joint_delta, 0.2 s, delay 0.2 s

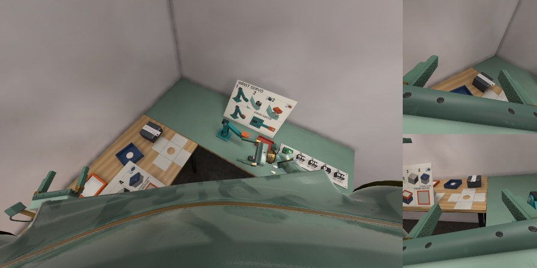R joints 0 25 -7 49 -82 91 -162, 333 -249 1063, 44 89 -11, 90 -43 9, 110. L joints -40 79 -40 104 66 85 133, 256 476 1205, 99 4 -12, 4 -100 0, 110. Torso joints 695. Base. Head -6 60. Camera 77 -8 1716, 49 -5 -87, -11 -99 0

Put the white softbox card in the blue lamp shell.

R499500500501500500500500 L500500500499499501501500 B507497418
